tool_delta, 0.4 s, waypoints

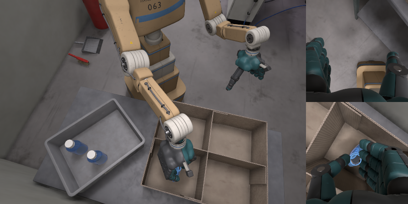R 82 798 79, 5 93 -36, -96 -5 -29, 21, tips 0 -30 180, 43 16 184, 14 16 184, -14 17 184, -43 16 184. L 484 850 547, 13 97 -23, -87 0 -50, 156, tips 0 97 180, 43 -93 183, 14 -93 183, -14 -93 183, -43 -93 183. Camera 953, -2 90 43, 100 2 0

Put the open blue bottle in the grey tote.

R556507351500500500486t500514496i500494498m500494498r500493498l500494498 L500500500
